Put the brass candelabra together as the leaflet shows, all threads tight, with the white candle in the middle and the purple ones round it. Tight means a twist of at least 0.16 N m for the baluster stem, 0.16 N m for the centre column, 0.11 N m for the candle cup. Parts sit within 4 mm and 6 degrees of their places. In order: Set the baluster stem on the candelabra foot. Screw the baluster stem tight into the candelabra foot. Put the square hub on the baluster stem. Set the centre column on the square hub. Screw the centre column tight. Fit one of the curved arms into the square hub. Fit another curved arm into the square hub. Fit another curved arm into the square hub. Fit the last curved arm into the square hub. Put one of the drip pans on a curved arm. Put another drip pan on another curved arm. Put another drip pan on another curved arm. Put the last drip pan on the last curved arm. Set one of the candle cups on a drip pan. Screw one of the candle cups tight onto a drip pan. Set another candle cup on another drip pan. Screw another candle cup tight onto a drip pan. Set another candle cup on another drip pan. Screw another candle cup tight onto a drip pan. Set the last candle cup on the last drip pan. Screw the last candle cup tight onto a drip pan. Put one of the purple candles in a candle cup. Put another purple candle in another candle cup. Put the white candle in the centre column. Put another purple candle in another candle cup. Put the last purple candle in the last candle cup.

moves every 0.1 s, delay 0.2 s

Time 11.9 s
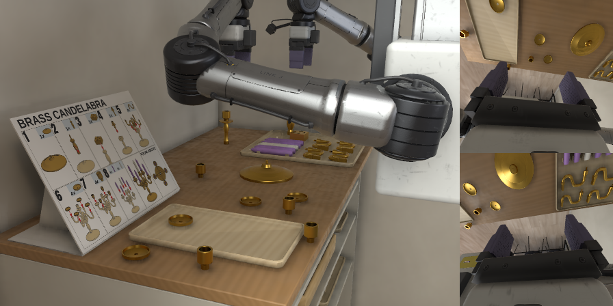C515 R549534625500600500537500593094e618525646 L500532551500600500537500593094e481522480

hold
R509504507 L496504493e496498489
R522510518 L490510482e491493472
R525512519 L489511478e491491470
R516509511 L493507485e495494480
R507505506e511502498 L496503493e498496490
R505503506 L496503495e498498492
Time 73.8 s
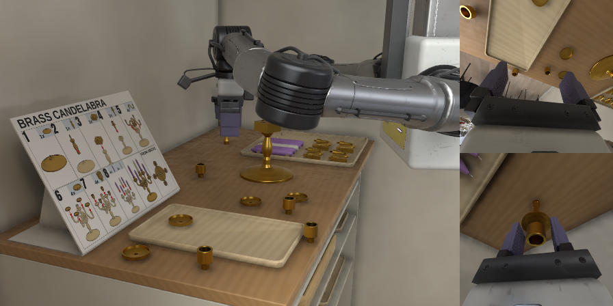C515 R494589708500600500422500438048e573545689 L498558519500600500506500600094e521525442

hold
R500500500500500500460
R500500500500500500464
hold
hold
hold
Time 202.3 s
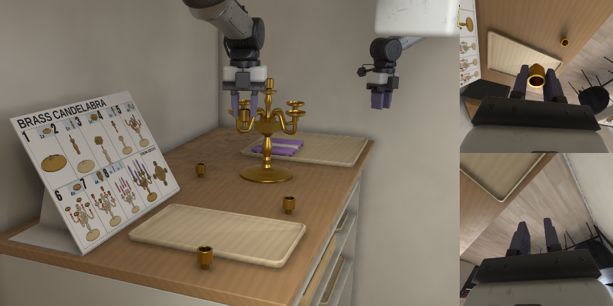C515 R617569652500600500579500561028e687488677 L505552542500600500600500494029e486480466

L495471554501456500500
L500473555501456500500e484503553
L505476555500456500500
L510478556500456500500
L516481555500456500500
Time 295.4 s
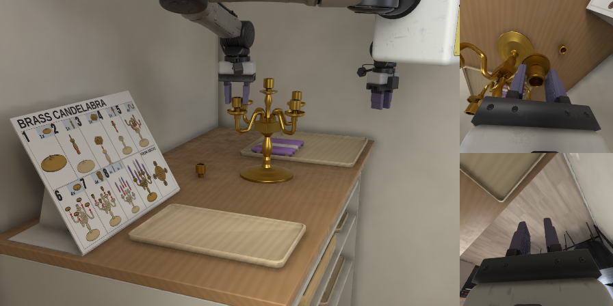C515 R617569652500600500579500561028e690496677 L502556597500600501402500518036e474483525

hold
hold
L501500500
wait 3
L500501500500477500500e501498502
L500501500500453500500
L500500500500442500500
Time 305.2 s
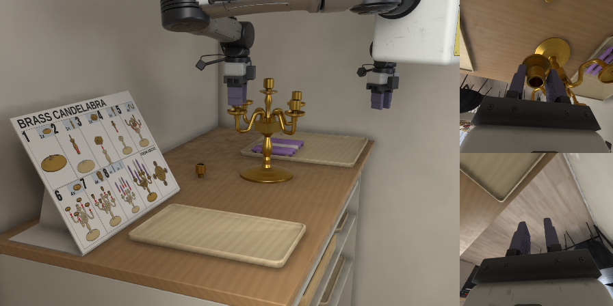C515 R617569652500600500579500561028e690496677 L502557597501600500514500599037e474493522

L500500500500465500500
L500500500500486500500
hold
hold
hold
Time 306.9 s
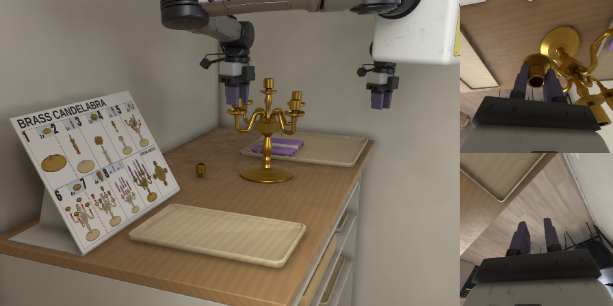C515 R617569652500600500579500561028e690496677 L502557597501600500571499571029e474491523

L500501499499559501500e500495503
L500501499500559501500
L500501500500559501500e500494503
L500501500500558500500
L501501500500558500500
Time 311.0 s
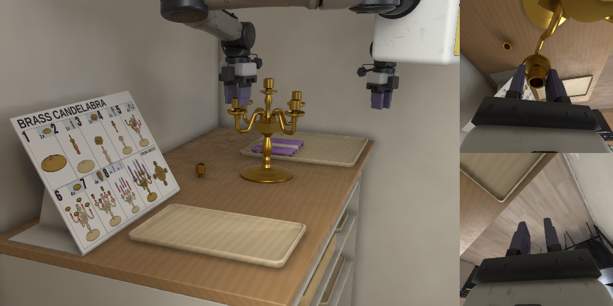C515 R617569652500600500579500561028e690495677 L502557597500600499578500438037e474488524

L500500500500438500500
L500500500501439500500
L500500500501439500500e500505497
L500500500500439500500
L500500500500439499500
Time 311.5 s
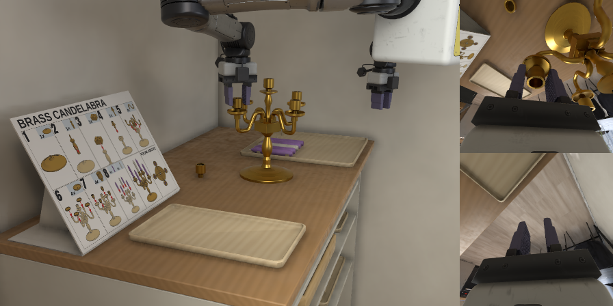C515 R617569652500600500579500561028e690496677 L502557597500600500591500541037e474490523

L500500500500439500500e500504498
L500500500500439500500
L500500500500439500500
L500501500500439500500e500505497
L500500500500439500500
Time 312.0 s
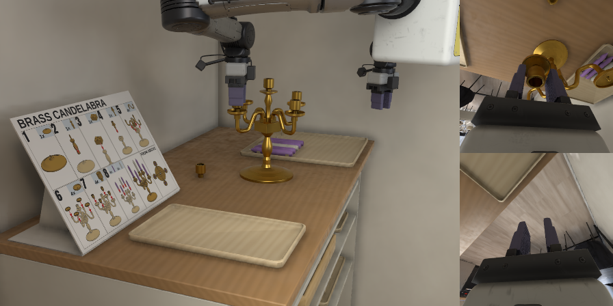C515 R617569652500600500579500561028e690496677 L502557597500600500505500600037e474493523

L500500501501443500463
L500500500500463500500
L500500499500486500500
L500500500
hold
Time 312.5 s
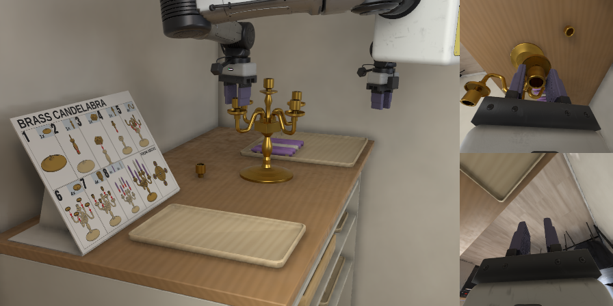C515 R617569652500600500579500561028e690496677 L502557597500600500426500568036e474496522

hold
L500500500500504500500e500497502
L500500500500524500500e499493501
L500500500500545500500
L500500500500557500500
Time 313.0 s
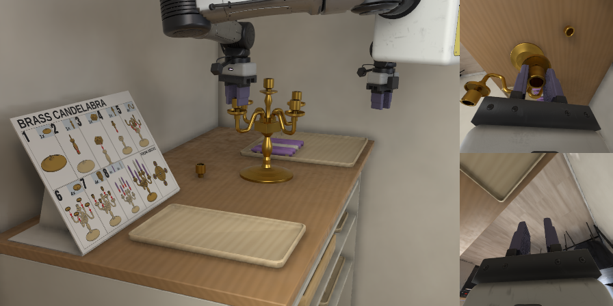C515 R617569652500600500579500561028e690496677 L502557597500600501430500571029e474496521

L500500500500559500500
L500500500499560500500e499493502
L500501500499560500500
L500501500499559501500
L500501499499559501500e500494504
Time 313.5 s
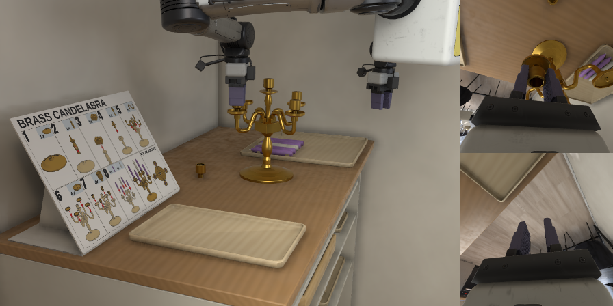C515 R617569652500600500579500561028e690496677 L502557597501600501524499597029e474493522

L500501499499560501500
L500501499499560501500
L500501499499559501500e500494504
L500502499499559501500
L500501500499560502500
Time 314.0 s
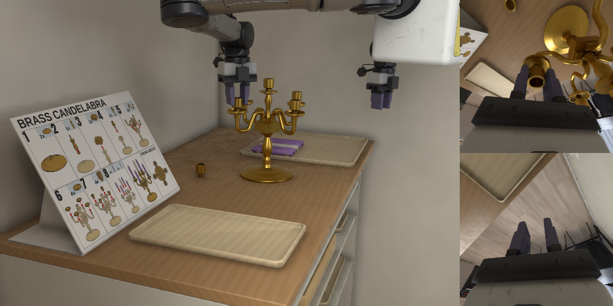C515 R617569652500600500579500561028e690496677 L502557597501600501597499525029e474491523

L500501500499558502500e500495504
L500501500499549501500
L500501500500539501500
L501501499500535501500
L501501499499534500500
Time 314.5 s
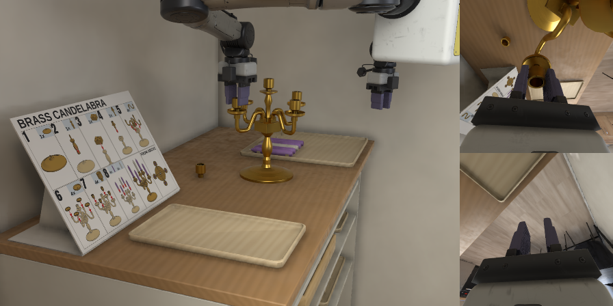C515 R617569652500600500579500561028e690495677 L502557597500600500576499435029e474488524

L502501498499534499500e500495502
L502501499499532499500
L502500499499521499500
hold
hold
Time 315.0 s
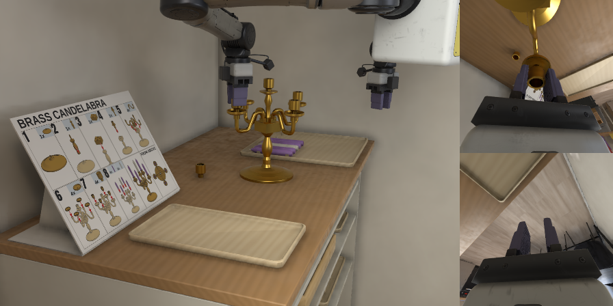C515 R617569652500600500579500561028e690496677 L502557597499600500530501404029e474486525

hold
L500501498499501499514
L500501498499501499509
hold
hold
L500499501500500500500
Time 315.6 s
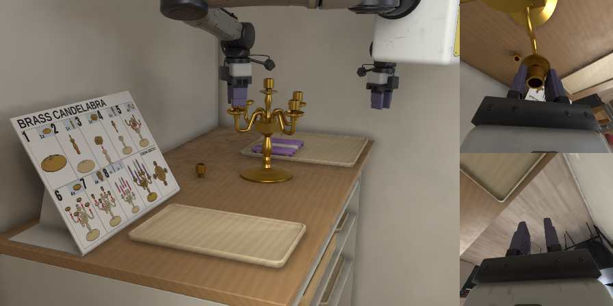C515 R617569652500600500579500561028e690496677 L502558597500600500527500404039e474486525

hold
hold
hold
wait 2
L500485500500500500508
L498472496500498500500
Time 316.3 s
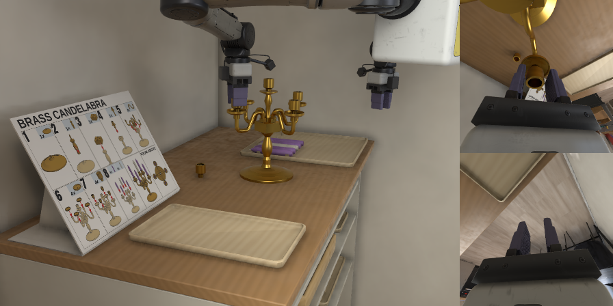C515 R617569652500600500579500561028e690496677 L502557597500600500527500404037e474486525

L487474483500487500500
L475490468500476500500
L468511461500466500500e499502455
L466529464500460500500
L467542473500457500500
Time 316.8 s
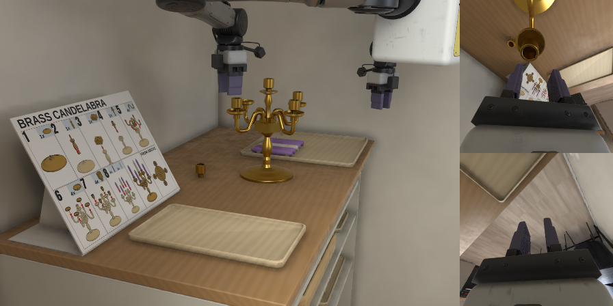C515 R617569652500600500579500561028e690496677 L495549588500600500548500412045e473483515

L469548482500457500500
L472551496500458500500
L476552509500457500500e501524519
L483550525500457500500e501524536
L489544537500458501500
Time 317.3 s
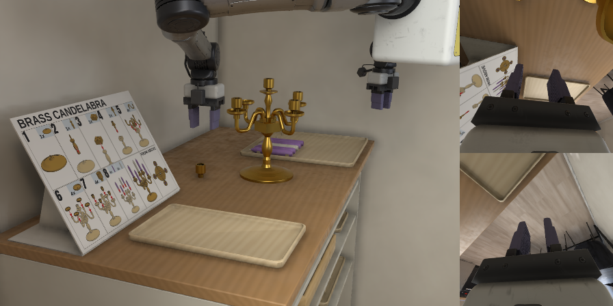C515 R617569652500600500579500561028e690496677 L479572579500600500596499471045e474492504

L495537547500462501500
L501531551501468500500
L504525547501480500500
L505520539
L504515524500499501500
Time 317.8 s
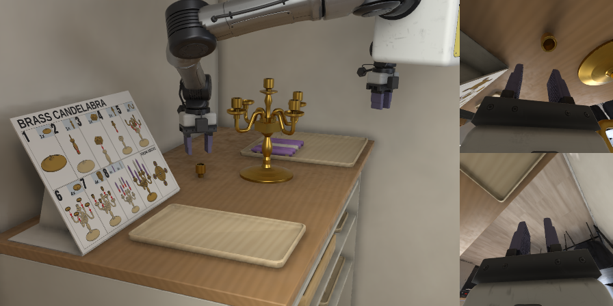C515 R617569652500600500579500561028e690496677 L475593599501600499593499537045e476505526

L502513510
L500507502
L500502500501500500500
hold
hold
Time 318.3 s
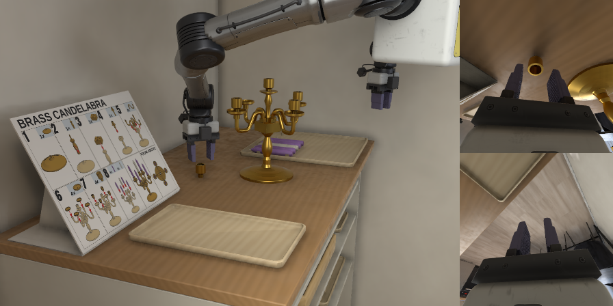C515 R617569652500600500579500561028e690496677 L476600607500600499592500540045e481512537

hold
L499510500
L499519499
L500520499
L500513500
L499507500
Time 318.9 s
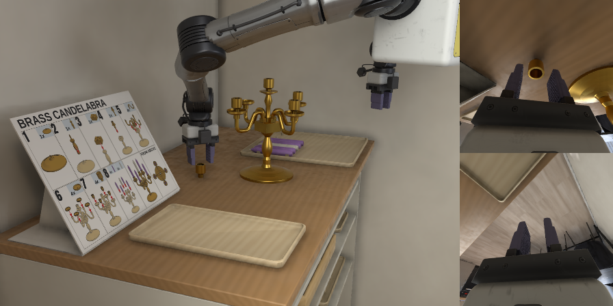C515 R617569652500600500579500561028e690496677 L476604607500600500592500540045e482514538

hold
hold
L501500500500500500460
L500500500500500500460
L500500500500500500460e500497503
hold
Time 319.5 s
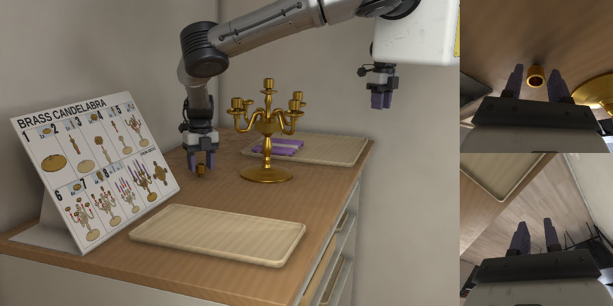C515 R617569652500600500579500561028e690496677 L476607607500600500592500540045e483517539

L500499501500500500460
L500500500500500500466
hold
hold
hold
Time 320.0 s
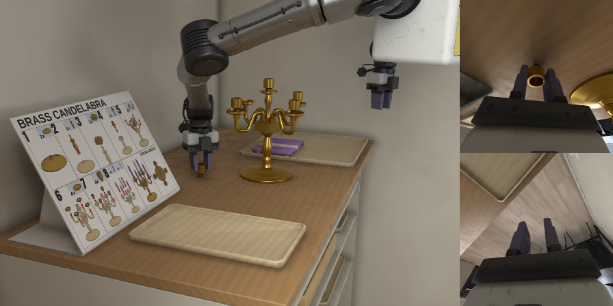C515 R617569652500600500579500561028e690496677 L476607607500600500592500540029e483516539

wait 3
L498487506
L495474515
L489468534
L487471549
L491468557500496500500
L497465554500489500500
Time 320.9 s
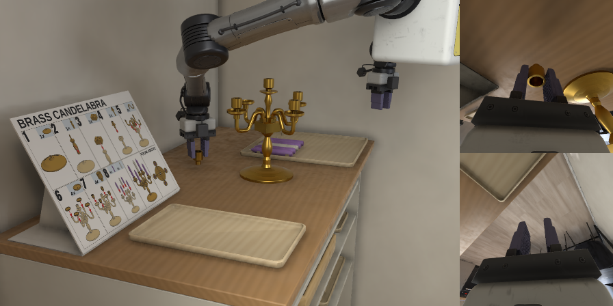C515 R617569652500600500579500561028e690496677 L473598616500600500592500540029e483513543

L503462544500476501500e516482538
L509461533500464501500
L514460524500458500500
L518460518500457499500
L521459513500457500500e496476504
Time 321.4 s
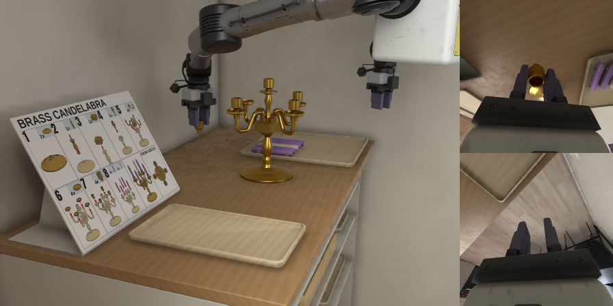C515 R617569652500600500579500561028e690495677 L474579640500600500569500572029e491506564

L524459508500457500500e494474500
L526461503500457500500e493476495
L529461499500456499500e493477495
L531464496500456499500e493478493
L532466493500457499500e493480491
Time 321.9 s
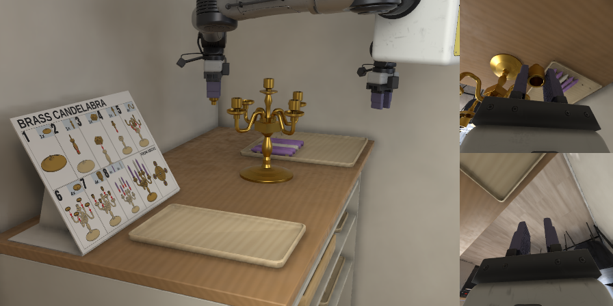C515 R617569652500600500579500561028e690495677 L486558644500600501498499600029e489494565

L537471488500458500500e493482490
L540479484500462500500e494485491
L534502485499475499500
L524522488499489499500
L513528493
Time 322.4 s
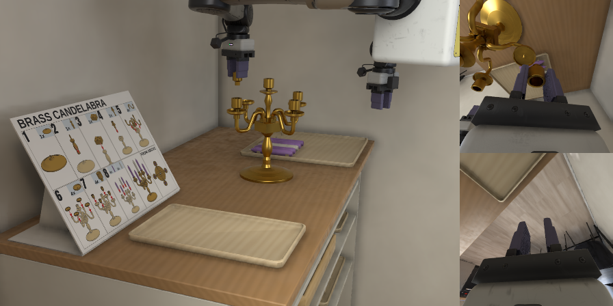C515 R617569652500600500579500561028e691496677 L505543639499600501433499574029e486484560

L505519498
L500510500
hold
hold
L500500500
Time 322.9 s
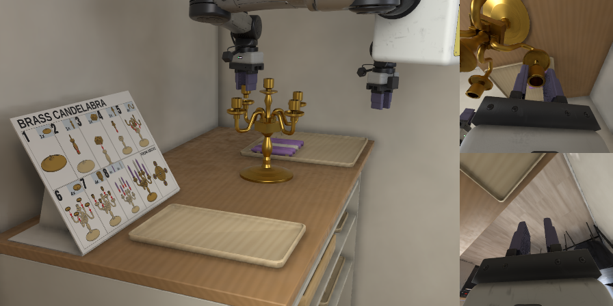C515 R617569652500600500579500561028e690496677 L509553637500600500429500571029e486489560

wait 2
L499502499
L499504498
L499505499
L500504500
L500503500
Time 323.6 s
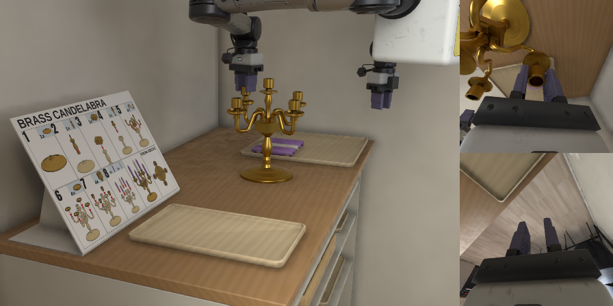C515 R617569652500600500579500561028e690496677 L509554636500600500429500571029e486490560

L500503500
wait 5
L500501500
L500502500
hold
hold
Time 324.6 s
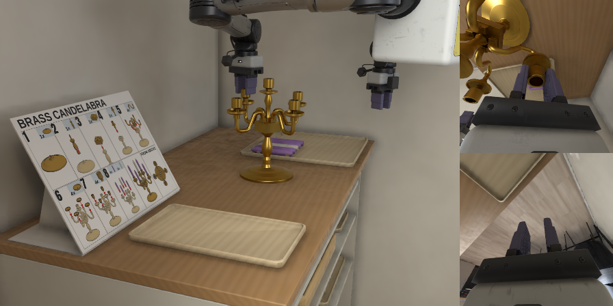C515 R617569652500600500579500561028e690496677 L509556636500600500429500571029e486491560

L500502500501523500500e500497501
L500502500501547500500
L500502500501559500500
L500502500501561501500
L500502500501560501500e500498500
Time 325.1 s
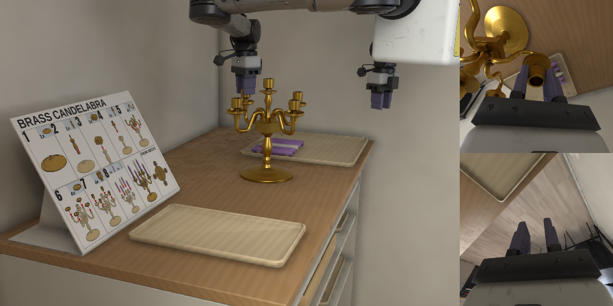C515 R617569652500600500579500561028e690496677 L509556636501600500465500594029e486490560

L500502500500561501500
L500502500500561500500
L500502500500560500500e501500502
L500502500500560500500
L501502500500561501500
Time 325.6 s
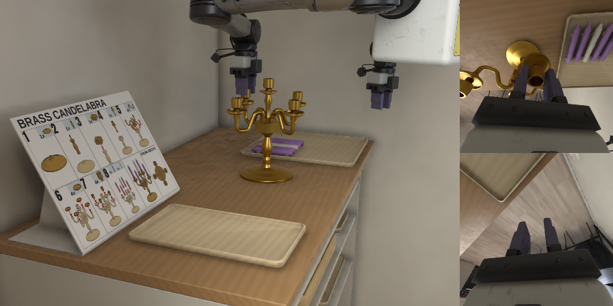C515 R617569652500600500579500561028e690496677 L509556637501600500566500575029e486490561

L501502500500560501500e501499502
L501501500500560501500
L501501499500560501500e500497500
L501502499500560501500
L500502499500560501500
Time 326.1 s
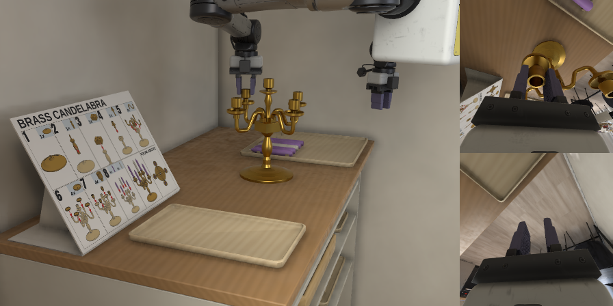C515 R617569652500600500579500561028e690495677 L509556637501600500597499477029e486490561

L500502499500559501500e500499500
L500502499500559501500
L500502499500560501500e500498500
L500502499500560501500
L500502499501561501500e499498499
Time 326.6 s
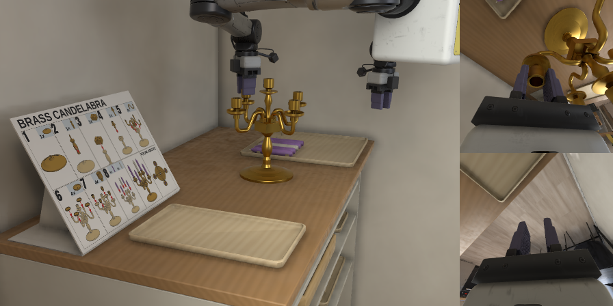C515 R617569652500600500579500561028e690495677 L509556637500600499527499404029e486489561

L500502499501561500500
L500502499500560500500
L500502498500559500500e499499498
L500502498500559500500
L500502498500560500500e500498501
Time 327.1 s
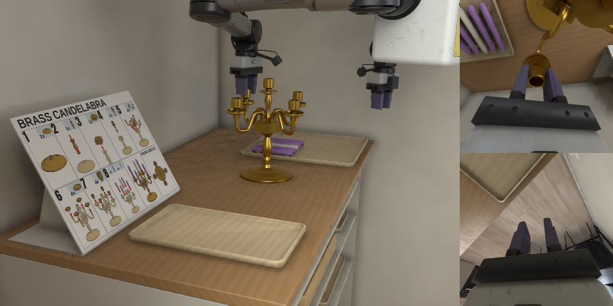C515 R617569652500600500579500561028e690496677 L509556637500600500427500431029e486489561

L500503499500556500515
L500502499500536501508
L500502498500514501500
hold
L500500500500500500500
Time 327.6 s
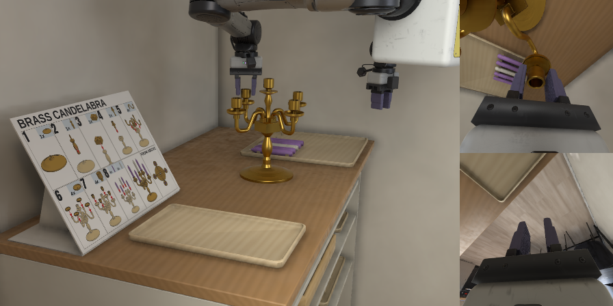C515 R617569652500600500579500561028e691496677 L509556636500600500400500510039e486488561

hold
hold
hold
hold
hold
L500499501500475500500
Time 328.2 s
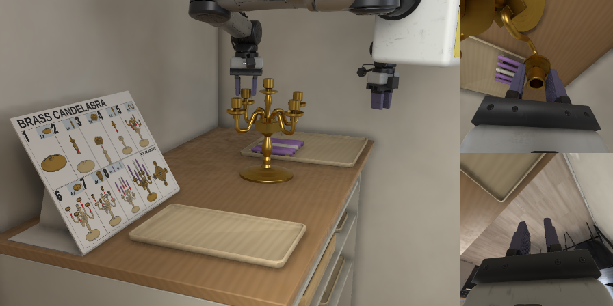C515 R617569652500600500579500561028e691496677 L509557636500600500401500510037e486488561

L500498502500450500500e501498501
L500499502500439500500
L499499501500438500500e501498502
L500501499500437500500
L500499499500438500500
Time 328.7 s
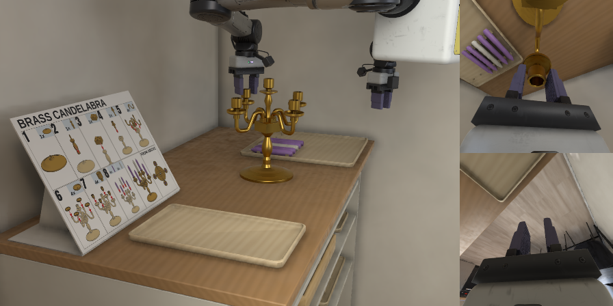C515 R617569652500600500579500561028e690495677 L509556637500600500416500446037e486488561

L500500500500438500500e500500500
L500500501500438500500
L500500500500437500500
L500500500500437500500e500500500
L500500500500438500500
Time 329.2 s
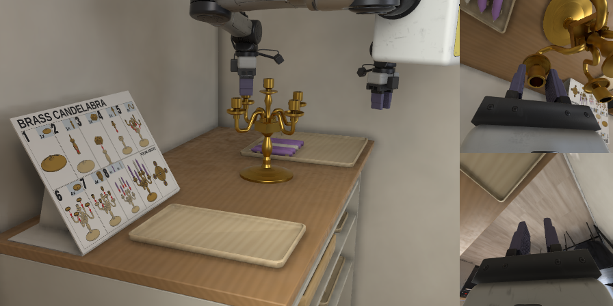C515 R617569652500600500579500561028e690496677 L509556637500600500512500401037e486488561

L500500500500438500500
L500500500500437500500e500500500
L500500500500438500500
L500500500500438500500e500499500
L500500500500438500500
